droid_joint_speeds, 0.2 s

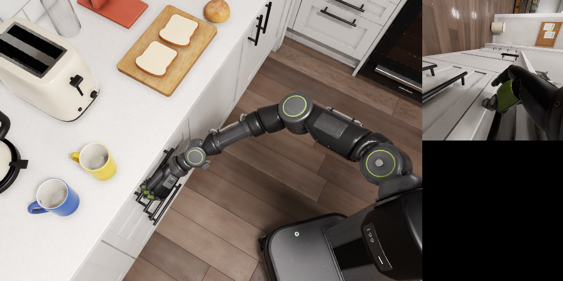R joints 49 62 108 67 -50 -13 -117, 618 -342 8, 65 -37 -67, 49 87 0, 25, tips 16 22 113, 18 77 113, 6 50 70, -12 46 64, -26 44 58. Torso joints 755. Camera 525 2 1108, -11 -38 -92, -97 25 2

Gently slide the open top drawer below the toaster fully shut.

[0.34, 0.33, -0.68, 0.65, -0.30, 0.44, 0.63, 0.69, 0.000, 0.000, 0.000, 0.000, 0.000, 0.000, 0.001, 0.005, 0.003, 0.000, 0.000, 0.000, 0.000, 0.000, 0.000, 0.000]
